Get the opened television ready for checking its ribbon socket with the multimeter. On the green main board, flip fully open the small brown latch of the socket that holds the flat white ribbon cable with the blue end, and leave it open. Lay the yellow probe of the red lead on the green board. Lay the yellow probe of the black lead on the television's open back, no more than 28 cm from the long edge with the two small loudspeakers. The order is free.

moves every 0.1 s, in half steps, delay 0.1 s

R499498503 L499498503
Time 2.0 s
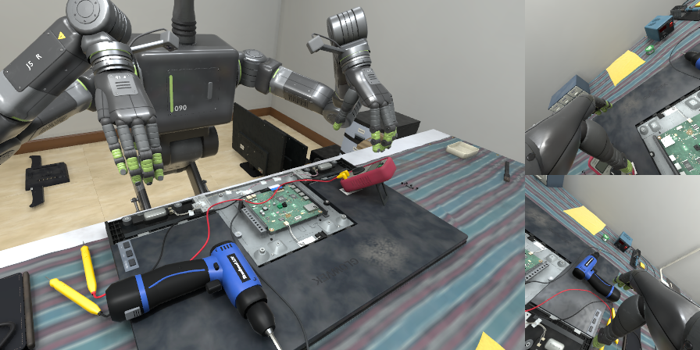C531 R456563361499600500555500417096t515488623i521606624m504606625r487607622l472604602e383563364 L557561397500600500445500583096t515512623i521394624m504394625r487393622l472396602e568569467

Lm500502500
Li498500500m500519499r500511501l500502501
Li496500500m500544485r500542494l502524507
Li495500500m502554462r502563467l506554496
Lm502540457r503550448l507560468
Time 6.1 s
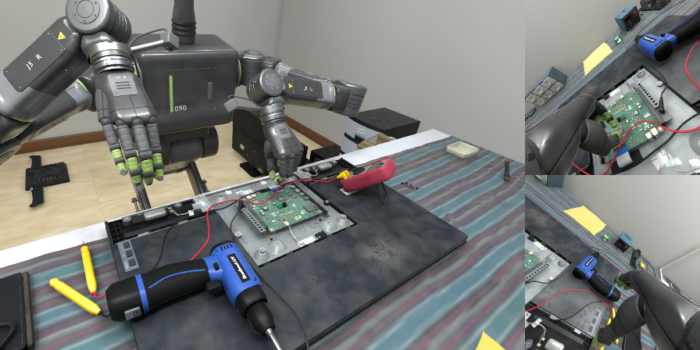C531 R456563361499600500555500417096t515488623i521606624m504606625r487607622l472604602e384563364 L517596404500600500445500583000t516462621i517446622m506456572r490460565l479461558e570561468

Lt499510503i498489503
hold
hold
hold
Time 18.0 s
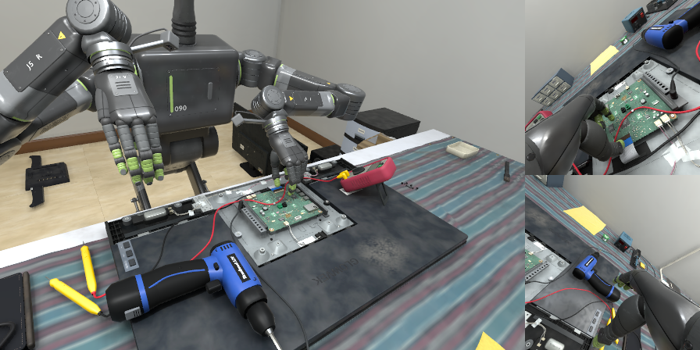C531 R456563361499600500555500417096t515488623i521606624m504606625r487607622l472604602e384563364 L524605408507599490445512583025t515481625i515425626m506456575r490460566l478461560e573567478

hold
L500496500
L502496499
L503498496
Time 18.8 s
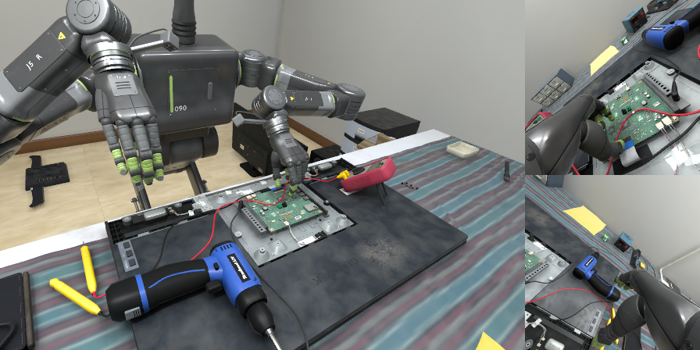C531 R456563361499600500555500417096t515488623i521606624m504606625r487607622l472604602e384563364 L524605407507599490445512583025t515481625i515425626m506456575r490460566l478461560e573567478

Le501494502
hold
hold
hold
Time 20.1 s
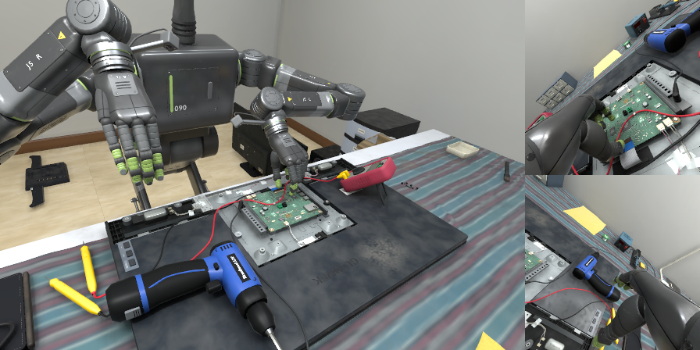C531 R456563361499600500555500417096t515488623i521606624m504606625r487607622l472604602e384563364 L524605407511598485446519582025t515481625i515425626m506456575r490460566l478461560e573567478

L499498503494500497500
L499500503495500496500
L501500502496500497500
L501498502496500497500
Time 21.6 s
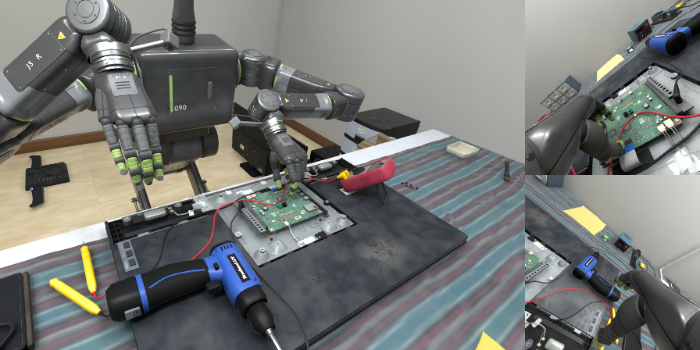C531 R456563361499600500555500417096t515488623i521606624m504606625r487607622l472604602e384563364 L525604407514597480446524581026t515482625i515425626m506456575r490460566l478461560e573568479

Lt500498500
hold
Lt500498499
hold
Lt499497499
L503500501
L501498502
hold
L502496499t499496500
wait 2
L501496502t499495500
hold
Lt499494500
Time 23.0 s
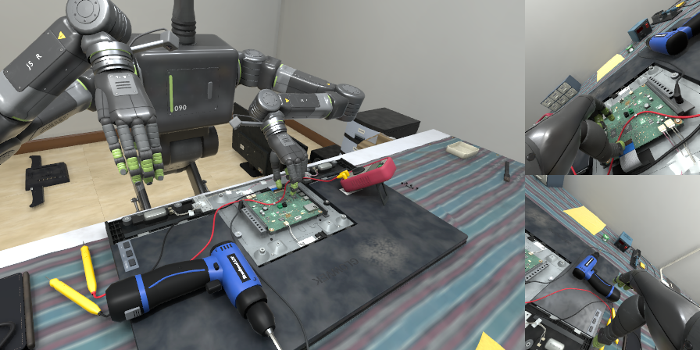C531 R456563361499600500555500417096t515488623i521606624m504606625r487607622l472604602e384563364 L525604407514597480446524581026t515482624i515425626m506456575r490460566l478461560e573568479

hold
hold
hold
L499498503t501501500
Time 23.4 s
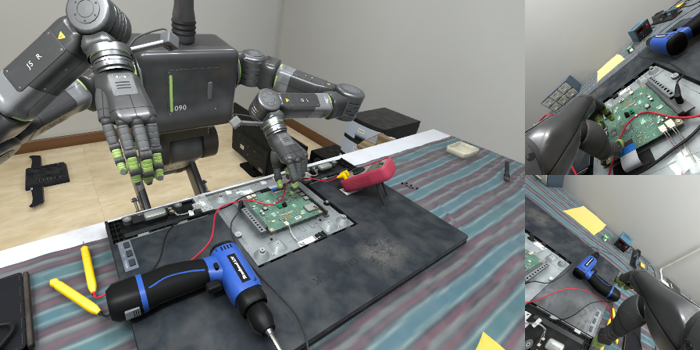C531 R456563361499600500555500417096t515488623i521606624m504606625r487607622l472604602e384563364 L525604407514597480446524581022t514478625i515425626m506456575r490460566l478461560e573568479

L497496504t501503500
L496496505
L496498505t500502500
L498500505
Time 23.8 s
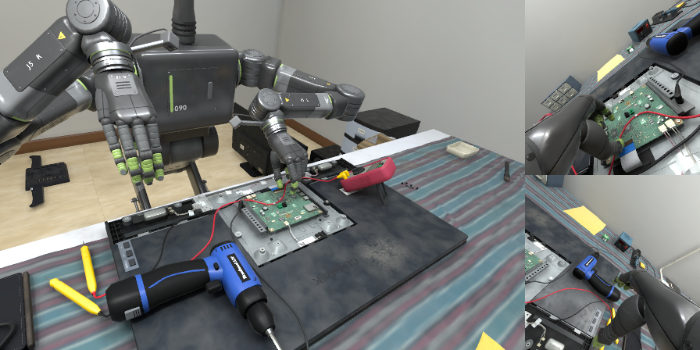C531 R456563361499600500555500417096t515488623i521606624m504606625r487607622l472604602e384563364 L525604407514597480446525581024t515479625i515425626m506456575r490460566l478461560e573568479

hold
L501500502
hold
L500500500
L500498500
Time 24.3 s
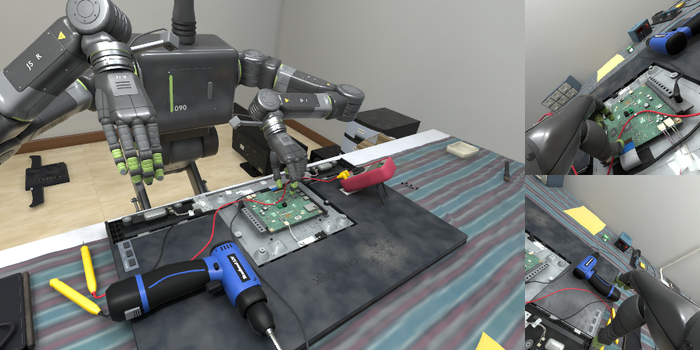C531 R456563361499600500555500417096t515488623i521606624m504606625r487607622l472604602e384563364 L525604407514597480446525581025t515480625i515425626m506456575r490460566l478461560e573568479

L500498500
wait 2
L500498500
hold
L502500499
Lt501499500
L500500500
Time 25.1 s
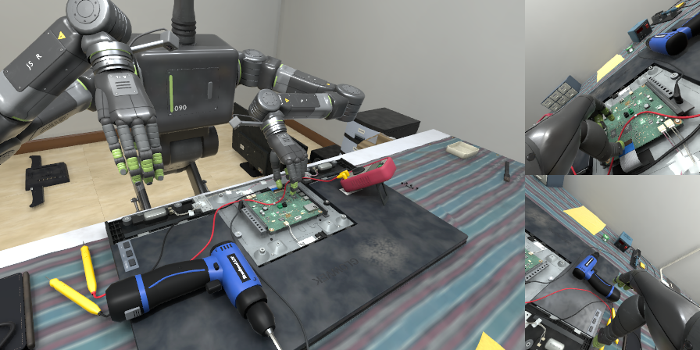C531 R456563361499600500555500417096t515488623i521606624m504606625r487607622l472604602e384563364 L525604407514597480447525581026t514482625i515425626m506456575r490460566l478461560e573568479

L500500500
hold
Lt502497499
L503502501
hold
Lt502496500
L500500500
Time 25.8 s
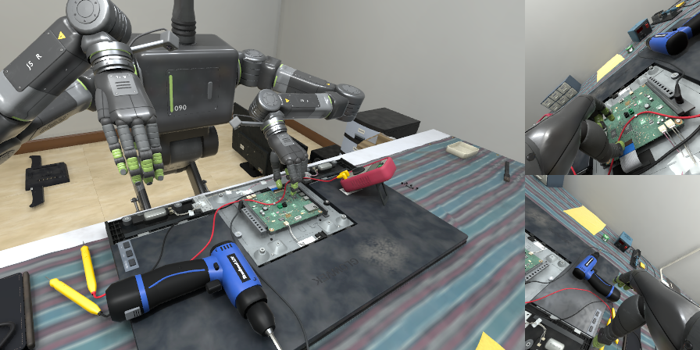C531 R456563361499600500555500417096t515488623i521606624m504606625r487607622l472604602e384563364 L525604407514597480446524581027t515483624i515425626m506456575r490460566l478461560e573568479

Lt502495500
hold
L500500500t502494500
hold
hold
L502498499
Lt502493499
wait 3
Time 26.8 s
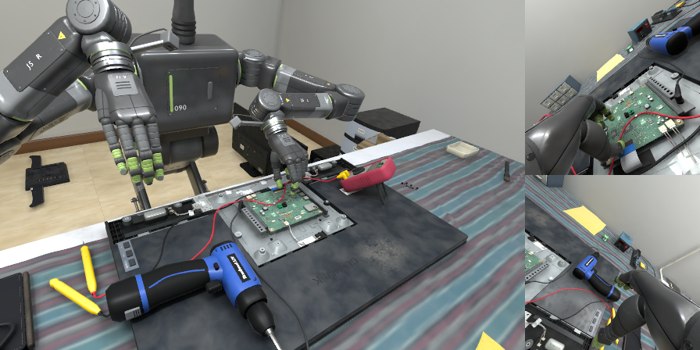C531 R456563361499600500555500417096t515488623i521606624m504606625r487607622l472604602e384563364 L525604407514597480447524581026t515482625i515425626m506456575r490460566l478461560e573568479

Lt499500500
Lt499504501
hold
Lt499503500
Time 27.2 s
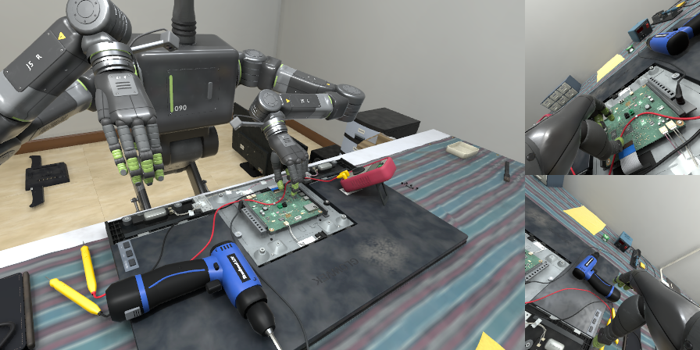C531 R456563360499600500555500417096t515488623i521606624m504606625r487607622l472604602e384563364 L525604406514597480446524581022t516478624i515425626m506456575r490460566l478461560e573568479

hold
Lt499502500
L498496501t500503500i500499500
L500494500
L500492500t500503500i500498500
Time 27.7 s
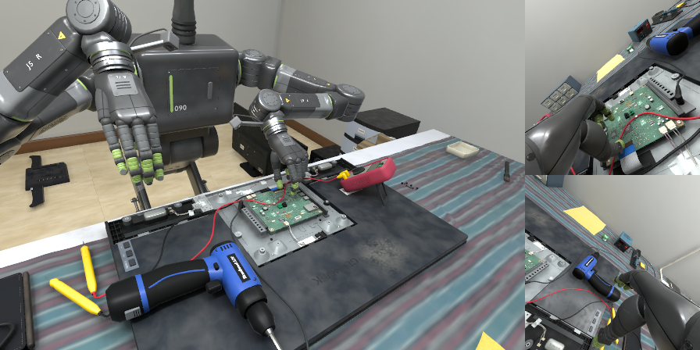C531 R456563361499600500555500417096t515488623i521606624m504606625r487607622l472604602e384563364 L525604406514597480446525581026t515482624i515425626m506456575r490460566l478461560e573568479

L499492498
L496494497t500503500i500496500
L496496493
L495496491501500502500t500504500i500496500
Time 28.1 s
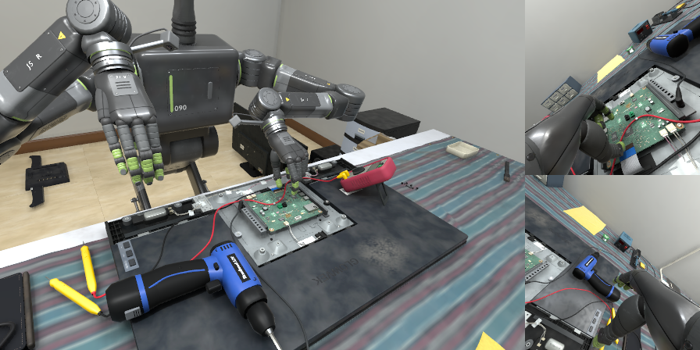C531 R456563361499600500555500417096t515488623i521606624m504606625r487607622l472604602e384563364 L525603405514597480446525581030t515484624i515422626m506456575r490460566l478461560e573568478

L494496489t500504500i500496500e495494487
L494498488503500501500t500504500i500496500e496492484
L494498488504500503500t500506500i500494500
L492498488504500503500t500504500i500496500
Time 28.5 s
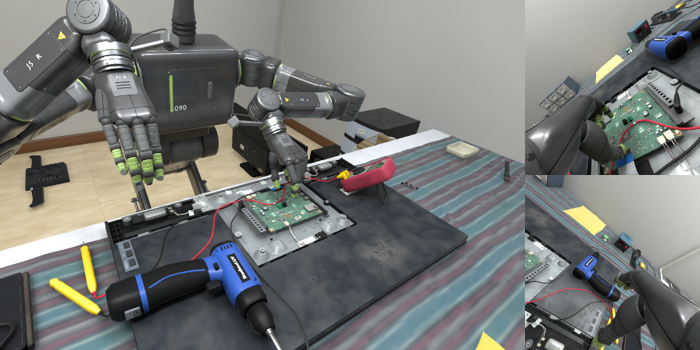C531 R456563361499600500555500417096t515488623i521606624m504606625r487607622l472604602e384563364 L524603403513597481446523581037t515489624i515417626m506456575r490460566l478461560e572567475

L491498487504500503500t500507500i500494500
L492500488504500503500t500504500
L495498491t500507500i500494500
L496498493501500502500
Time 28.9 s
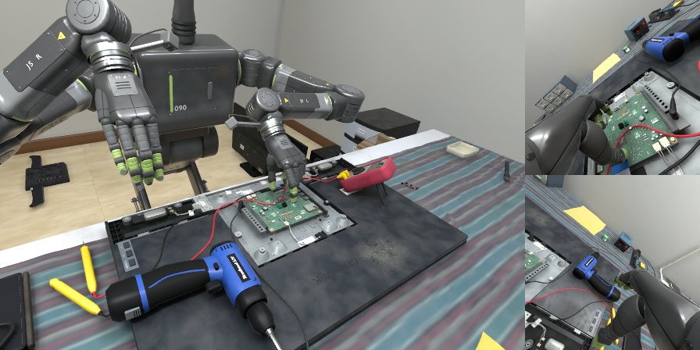C531 R456563361499600500555500417096t515488623i521606624m504606625r487607622l472604602e384563364 L522603400511598484446519582048t515496624i515410626m506456575r490460566l478461560e571567472

L497498495503500501500t500505500i500495500
Lt500504500
L502498499
L502502499i500499500
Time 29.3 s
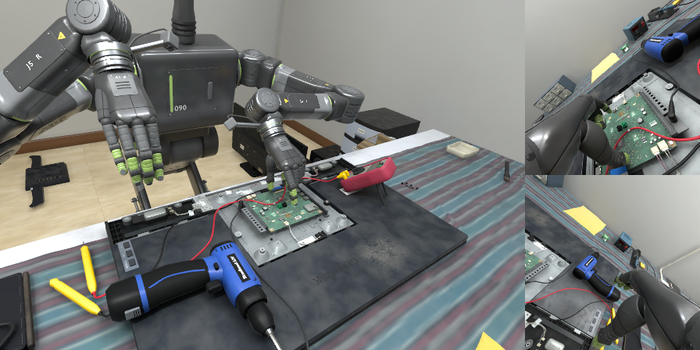C531 R456563361499600500555500417096t515488623i521606624m504606625r487607622l472604602e384563364 L521603399510598486446518582057t515502624i515404626m506456575r490460566l478461560e570567470

L500506500
L497508504
L497508504
hold
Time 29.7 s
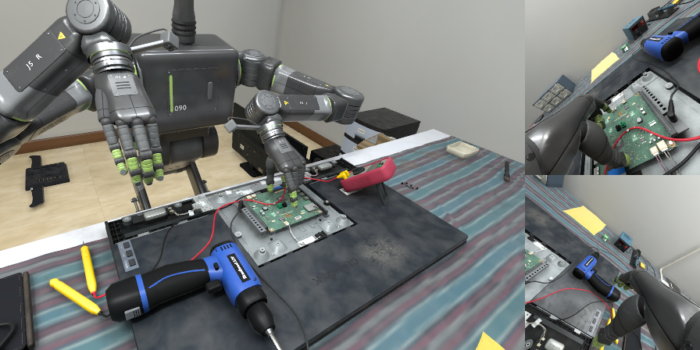C531 R456563361499600500555500417096t515488623i521606624m504606625r487607622l472604602e384563364 L522605398511598485446518582058t515503624i515404626m506456575r490460566l478461560e570567470

L498502501
hold
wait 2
L502498504
L504500503
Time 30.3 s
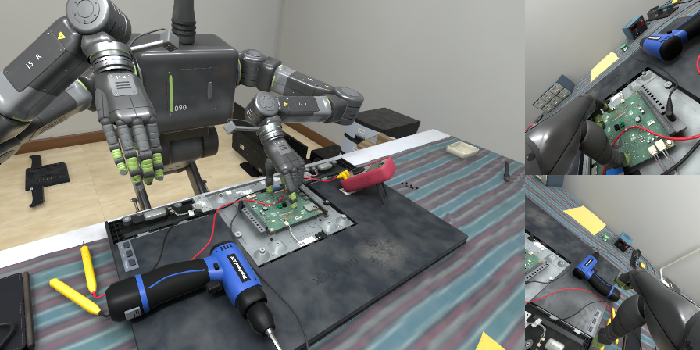C531 R456563361499600500555500417096t515488623i521606624m504606625r487607622l472604602e384563364 L521605398511598485446518582058t515503624i515404626m506456575r490460566l478461560e570568470

L505500502
L506500503
L505498504
L503498505
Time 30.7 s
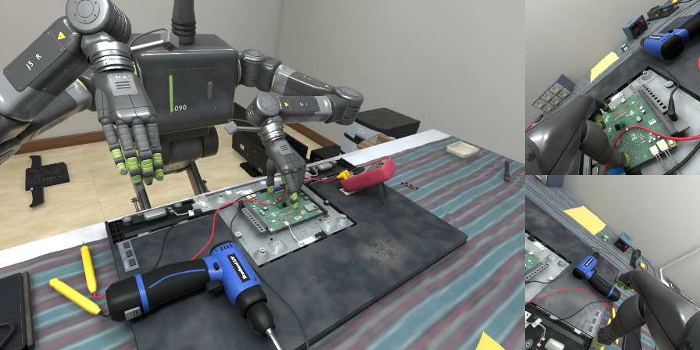C531 R456563361499600500555500417096t515488623i521606624m504606625r487607622l472604602e384563364 L522606398510598485446518582058t515503624i515404626m506456575r490460566l478461560e570568471

hold
L505500504
hold
hold
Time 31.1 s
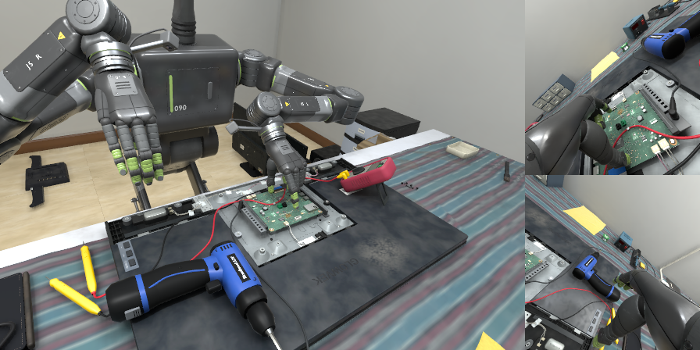C531 R456563361499600500555500417096t515488623i521606624m504606625r487607622l472604602e384563364 L523606399510598485446518582058t516503624i515404626m506456575r490460566l478461560e570568472

Lt497500500
hold
Lt496500500
hold
L502498504
L503498505t495500500
L505500504t495500499
hold
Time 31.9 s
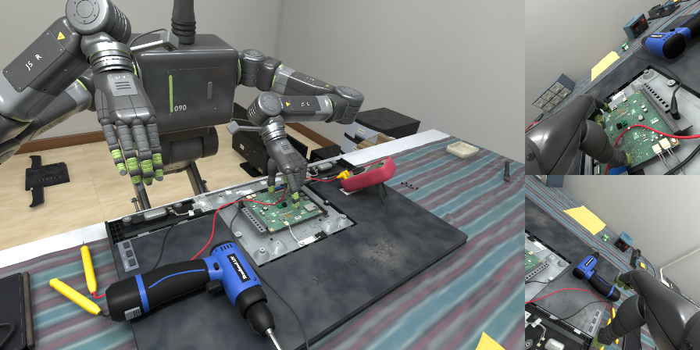C531 R456563360499600500555500417096t515488623i521606624m504606625r487607622l472604602e384563364 L523605399510598486445518582058t517503625i515404626m506456575r490460566l478461560e570568472

L506498503t494500499
hold
L504496503t493500500
Lt492499500
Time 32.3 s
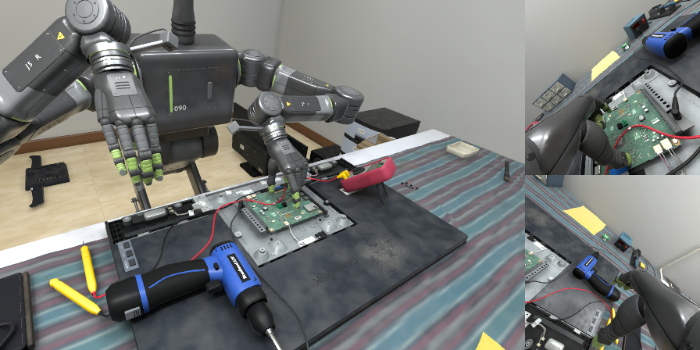C531 R456563360500600500555500417096t515488623i521606624m504606625r487607622l472604602e384563364 L523605399510598486445518582059t518503624i515404626m506456575r490460566l478461560e571568472

L504496503t491499500
Lt491499499
L504496503500502500500
Lt490499499
L504496503
Lt489498500
hold
Lt489498499
hold
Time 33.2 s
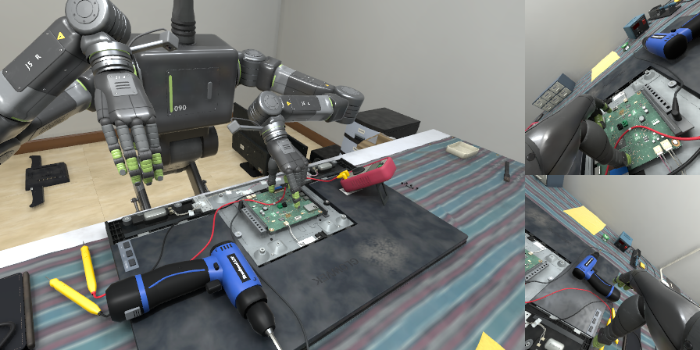C531 R456563360500600500555500417096t515488623i521606624m504606625r487607622l472604602e384563364 L523605399510598485445518582059t517503625i515404626m506456575r490460566l478461560e571568472

L499496503t488498499
L496494502t488499499i500499500
L497490504
L500486504t490502499i500497500
L502482508t490503499
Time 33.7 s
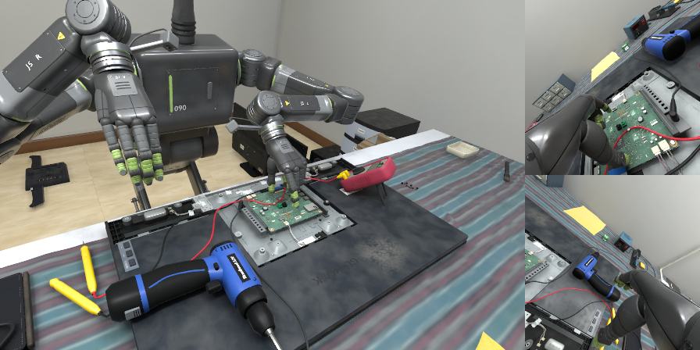C531 R456563360499600500555500417096t515488623i521606624m504606625r487607622l472604602e384563364 L522605399510598485445518582058t514502624i515403626m506456575r490460566l478461560e570568471

L502482508t504504501i500498500
L505484509t509503501i500499500
L506488511t509503500i500497499e507488510
L506490512e506488512
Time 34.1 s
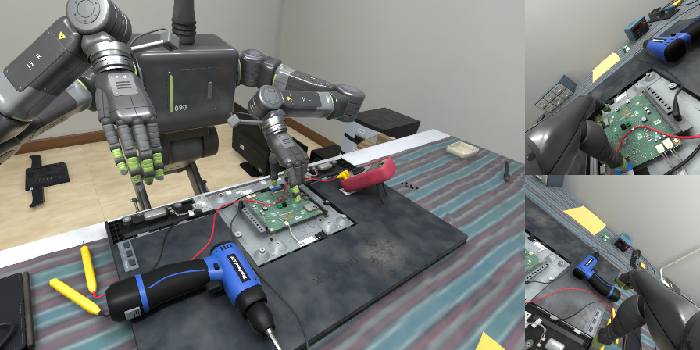C531 R456563361499600500555500417096t515488623i521606624m504606625r487607622l472604602e384563364 L523601400510598486446518582064t510507624i515400626m506456575r490460566l478461560e571566472

L506494512t502503499i500497499
L506496512
L506500512
L505498509
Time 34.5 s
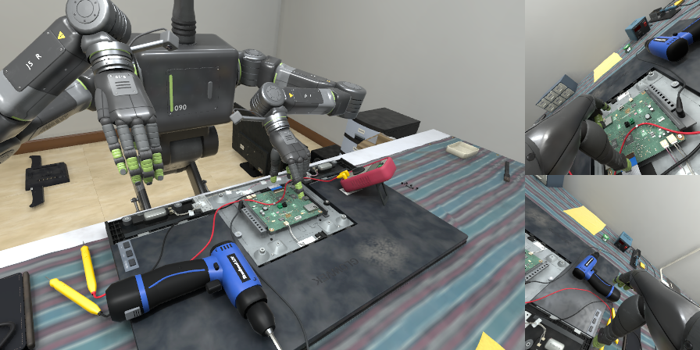C531 R456563361499600500555500417096t515488623i521606624m504606625r487607622l472604602e383563364 L524600402510598485446518582068t515510623i515396624m506456575r490460566l478461560e572565475

hold
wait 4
Lt500501500i500499500
Lt500502500i500498500
hold
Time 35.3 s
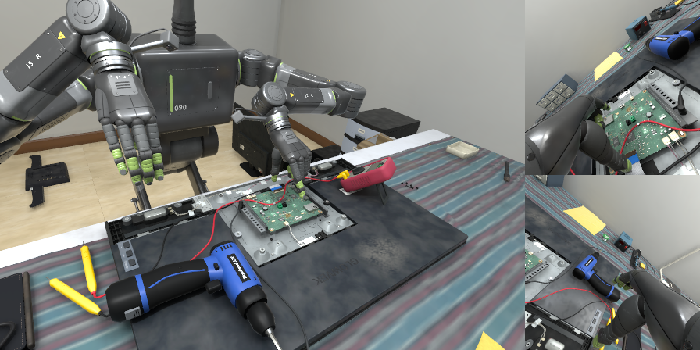C531 R456563361499600500555500417096t515488623i521606624m504606625r487607622l472604602e383563364 L525600403510598486446518582070t515511623i515396624m506456575r490460566l478461560e573565476

hold
hold
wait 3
Lt500498501i500502501
L500498504t500496501i500506502
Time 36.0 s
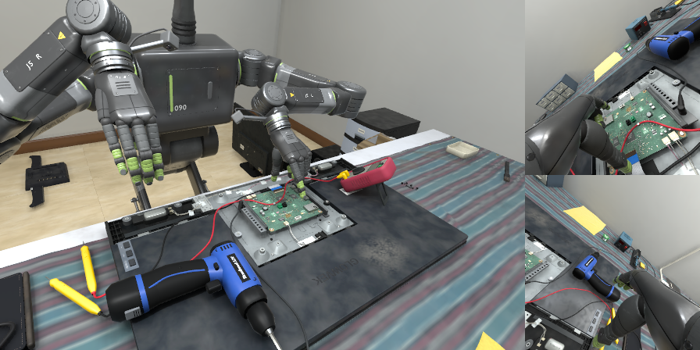C531 R456563361499600500555500417096t515488623i521606624m504606625r487607622l472604602e383563364 L525600403510598486446518582072t515512623i515395624m506456575r490460566l478461560e573565476

Lt500496501i500508502
L501498506t500491502i500513502m500500498r500500498l501500498
L499498507t500494500i500504500m500501500r500500501l501500500
L499498507t500495501i500502501m500501500r500500501
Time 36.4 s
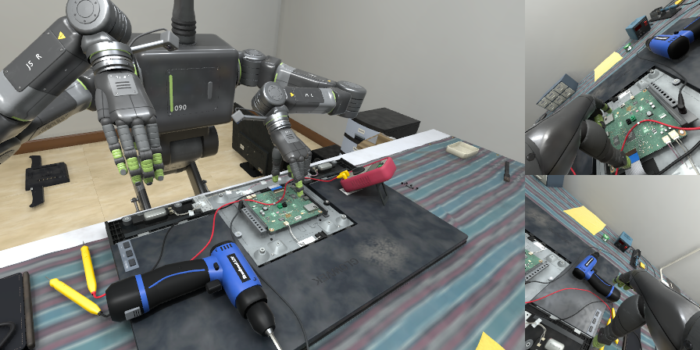C531 R456563361499600500555500417096t515488623i521606624m504606625r487607622l472604602e383563364 L525600404510598486446518582058t515504625i515407626m506456574r490460565l479461559e573565476

L498498505t500490501i500508501m500500498r500500499l500500499
L498498505t500498499i500503499m500499500r500500501l500500501
L498498505t500496498i500505493m500500501r500500501l500500501
L499498507t500496494i500504489r500500501l500500501
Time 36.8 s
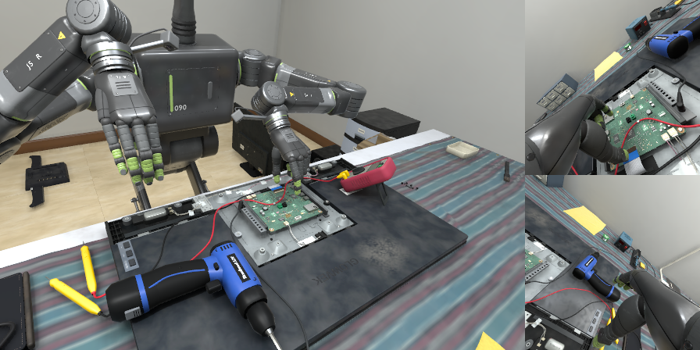C531 R456563361499600500555500417096t515488623i521606624m504606625r487607622l472604602e383563364 L525600405510598485446518582048t515497625i515412626m506456573r490460566l479461559e573565477

L497498508t500492490i500503492
L498498510t500494490i500503492
L497498508t500496491i501504493
L497500508t501495492i501505493
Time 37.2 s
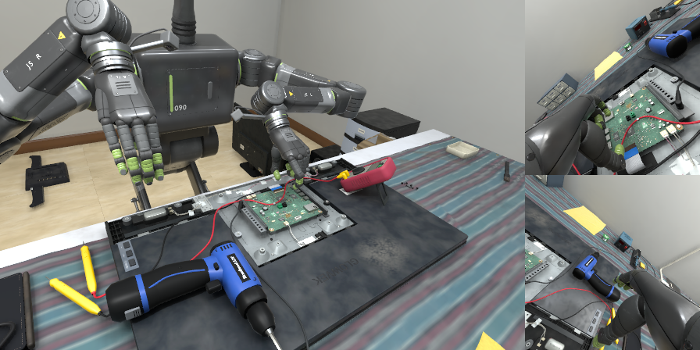C531 R456563361499600500555500417096t515488623i521606624m504606625r487607622l472604602e383563364 L525600406510598485446518582037t515489614i515417614m506457574r490460566l478461560e573565477

L497500508t501494493i501505495
L497500508i500505498
L497500506t500496498i500504499
L497500506t500495500i500505500
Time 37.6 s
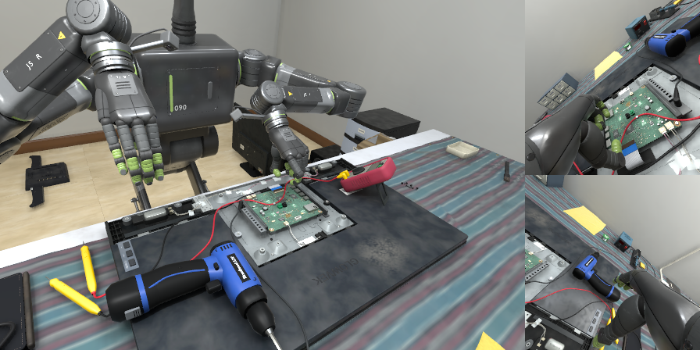C531 R456563361499600500555500417096t515488623i521606624m504606625r487607622l472604602e383563364 L524601407510598485446518582027t516483607i516424608m506457574r490460566l478461560e573565478

L497500506t500496500i500503499m500500499r500500499l501500499
L499500507t500499500i500502500m500499500r500499500l501500500
L499502507t500498500i500502500r500499500
L498502505i500503500r500500501
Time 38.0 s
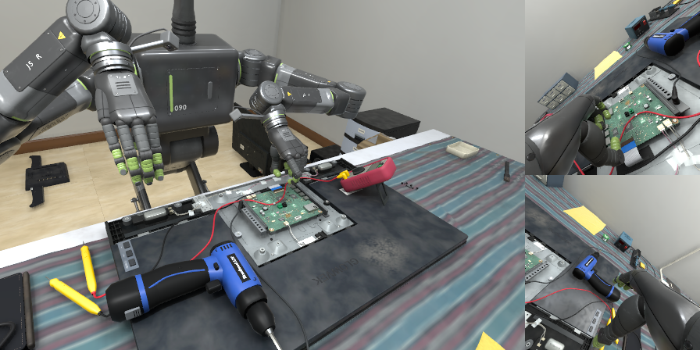C531 R456563361499600500555500417096t515488623i521606624m504606625r487607622l472604602e383563364 L524601408510598485446518582022t516479606i517428608m506456574r490460566l479461560e573566478

L498502505t501498500
L498504505i500502499m500501499r500500499
Lt501495498i501505498m500501497r500500497l500500498
L497502504t500499500i500500501m500501500r500500499l500501500
